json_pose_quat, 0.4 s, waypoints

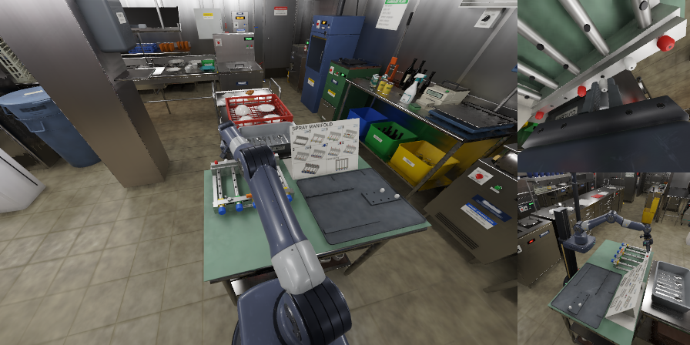R 785 98 122, 33 -10 -94, 31 95 0, 17. Base. Camera 23 136 721, 70 -16 -69, -22 -98 0
{"arm": {"position": [0.785, 0.098, 0.122], "rotation": [0.172, 0.156, 0.972, -0.025], "gripper": 0.017}, "base": [0.000, 0.000, 0.000]}

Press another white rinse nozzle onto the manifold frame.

{"arm": {"position": [0.784, 0.098, 0.115], "rotation": [0.171, 0.154, 0.973, -0.027], "gripper": 0.000}}
